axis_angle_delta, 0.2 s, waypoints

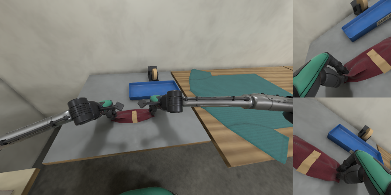R 494 -91 17, 4 12 -99, 100 5 5, 0, tips 15 37 126, 23 49 125, 4 47 125, -10 40 62, -21 39 56. L 485 112 16, 4 -11 -99, -100 -1 -4, 0, tips 16 -37 125, 26 -48 125, 8 -48 125, -10 -40 62, -21 -39 56. Base. Camera 176 -11 431, 71 -11 -69, -12 -99 3

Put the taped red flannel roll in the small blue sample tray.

right position: 0.1 -0.1 -0.2; rotation: -0.74 0.47 -0.48 0.2; thumb: 0.2 2.6 -1.0; index: -0.2 -0.9 -0.4; middle: 0.1 -0.9 -0.5; ring: 0.0 0.0 -0.3; little: 0.0 0.0 -0.1
left position: 0.1 0.0 -0.2; rotation: 0.65 0.70 -0.29 0.1; thumb: 0.1 -2.4 -1.0; index: -0.5 1.1 -0.5; middle: -0.3 0.9 -0.5; ring: 0.0 -0.1 -0.3; little: 0.0 -0.1 -0.2
base: 0.0 0.0 0.0
